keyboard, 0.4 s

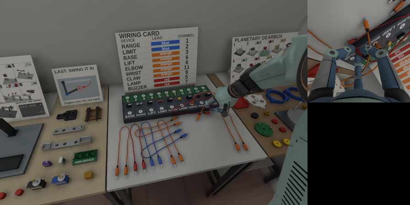R 272 520 485, -26 90 35, -59 -43 68, 13, tips 0 -19 147, 11 4 145, -12 4 145. Base. Camera 598, 0 72 70, 100 0 0

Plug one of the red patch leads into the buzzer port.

> a13 r19 w35 i14 e17 j9 x13
